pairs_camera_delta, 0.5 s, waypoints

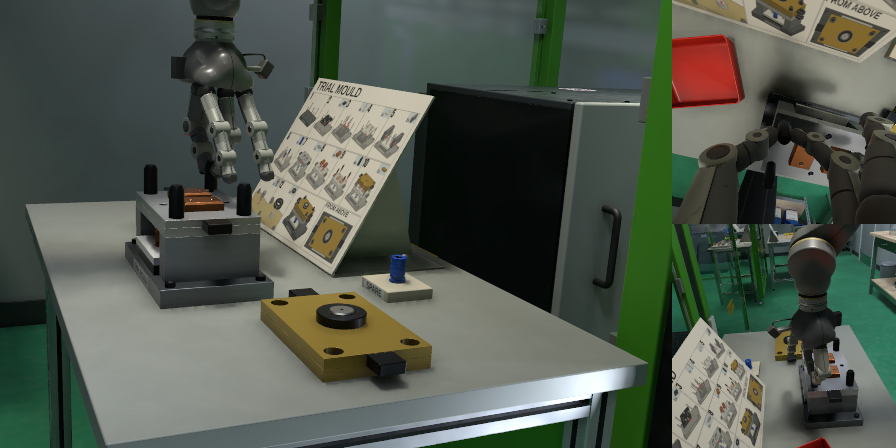R -185 -93 1215, -5 97 22, 60 21 -77, 14, tips 0 -19 175, 30 105 171, 0 18 178, -30 105 171. Camera 340, 5 -97 -22

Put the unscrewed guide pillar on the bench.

position x=+0 y=-2 z=-1 rotation rx=+3.3 ry=-62.3 rz=-14.1 grip=-14 thumb thumb_x=+0 thumb_y=+17 thumb_z=-7 index index_x=+0 index_y=-6 index_z=+4 middle middle_x=+0 middle_y=-28 middle_z=-13 ring ring_x=+0 ring_y=-11 ring_z=+5
